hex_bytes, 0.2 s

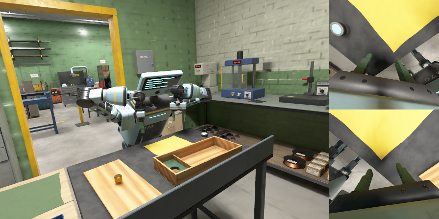R -163 342 1057, -1 100 1, 8 1 -100, 67. L 78 337 1200, 0 100 0, -95 0 31, 67. Base. Camera 463, -2 21 98, 100 8 0

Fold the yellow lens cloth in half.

86D81C9198057F851879F8838979297FE7F3B11794800800800
